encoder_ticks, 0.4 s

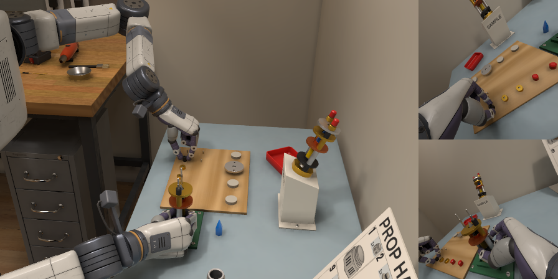R joints 21 50 -40 106 95 -16 26, 539 -107 864, 5 93 -36, 99 -1 12, 7, tips 22 31 124, 17 63 125, 6 43 72, -10 40 64, -21 39 58. L joints 90 49 -108 124 39 -69 89, 506 162 844, 2 0 -100, -100 0 -2, 1, tips 15 -35 124, 16 -57 126, 7 -45 63, -10 -42 56, -22 -42 51. Torso joints 632. Base. Camera 677 -840 1475, -9 86 -50, 99 11 1
2287,2615,1589,3254,3129,1865,2346,7,22,31,124,17,63,125,6,43,72,-10,40,64,-21,39,58,3067,2609,815,3457,2494,1257,3058,1,15,-35,124,16,-57,126,7,-45,63,-10,-42,56,-22,-42,51,632,0,0,2048

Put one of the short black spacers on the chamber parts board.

2287,2610,1580,3242,3123,1858,2344,8,15,30,124,15,63,125,6,43,72,-10,40,64,-21,39,58,3067,2606,815,3452,2497,1260,3055,14,15,-27,124,15,-67,126,7,-45,67,-10,-39,59,-22,-41,55,631,0,0,2048
